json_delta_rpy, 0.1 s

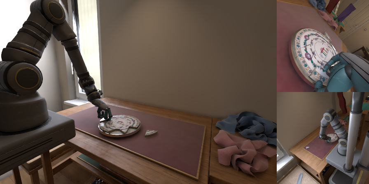R 334 -92 813, -2 -3 -100, -7 -100 4, 14, tips 14 21 90, 15 58 91, 5 38 53. Base. Camera -101 -534 1096, 85 49 -22, 50 -87 1

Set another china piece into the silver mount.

{"arm": {"rotation": {"roll": -2.5, "pitch": 0.2, "yaw": -0.1}, "grip": 0.00}}
